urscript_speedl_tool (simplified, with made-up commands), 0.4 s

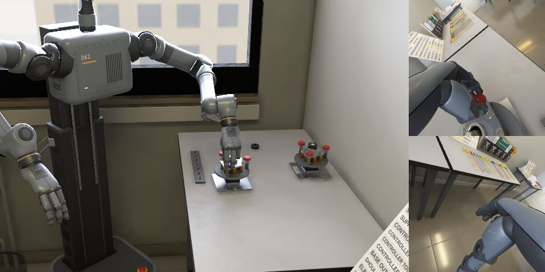R -430 725 1122, 0 100 0, 71 0 -71, 96, tips 17 -13 122, 29 106 123, 6 107 125, -18 107 121. L 97 770 1513, 1 100 0, -18 0 98, 18, tips 20 -29 123, 25 -64 124, 6 -62 124, -13 -42 57. Base. Camera 883, 1 40 92, 100 -1 0

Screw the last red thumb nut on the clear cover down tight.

right: speedl(in_tool([0.000, 0.000, 0.000, 0.00, 0.00, 0.00]), a=5)
right: rq_move(0)
right: set_thumb([0.000, 0.000, 0.000])
right: set_index([0.000, 0.000, 0.000])
right: set_middle([0.000, 0.000, 0.000])
right: set_ring([0.000, 0.000, 0.000])
left: speedl(in_tool([0.001, 0.001, 0.001, 0.02, 0.01, 0.91]), a=5)
left: rq_move(250)
left: set_thumb([-0.002, -0.006, -0.005])
left: set_index([0.000, 0.005, -0.003])
left: set_middle([0.000, 0.003, -0.002])
left: set_ring([0.000, 0.000, 0.000])
set_base([0.000, 0.000, 0.000])
